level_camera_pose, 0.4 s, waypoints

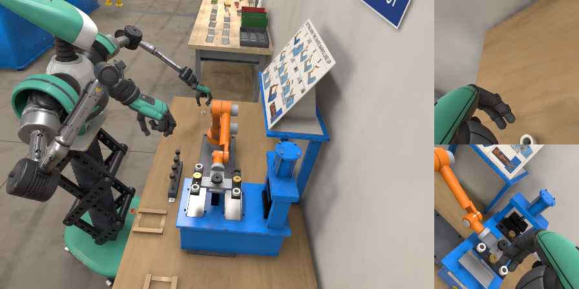R -147 532 679, 1 100 0, 99 -1 15, 37, tips 15 21 124, 24 73 125, 7 73 126, -10 40 66, -21 39 60. L -26 923 1466, -1 100 0, -94 -1 -34, 30, tips 15 -24 124, 24 -70 126, 6 -70 125, -10 -40 66, -22 -39 60. Base. Camera 1005, 4 64 76, 100 -6 0
R463633420501600500599499515037t500500500i500500500m500500500r500500500l500500500 L494731616499600500406499466030t500500500i500500500m500500500r500500500l500500500 B500500500

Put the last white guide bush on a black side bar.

Rt500499500m500501500l500501500 L494745617500600501406500465031
